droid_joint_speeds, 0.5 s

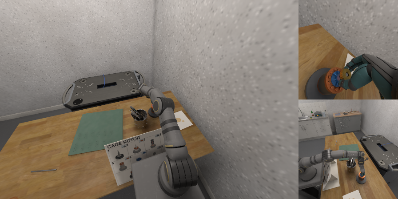R joints 10 66 23 52 -58 82 120, 595 -102 149, -1 0 -100, -18 -98 0, 26, tips 13 19 105, 20 58 105, 5 58 105. Torso joints 591. Base. Camera 18 134 816, 67 -21 -71, -30 -95 0

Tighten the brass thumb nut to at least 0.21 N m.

[0.04, -0.11, 0.01, 0.21, -0.07, -0.16, -0.07, 0.64, -0.004, -0.015, 0.003, 0.001, 0.012, 0.002, 0.000, 0.008, 0.002, 0.000, 0.000, 0.000, 0.000]
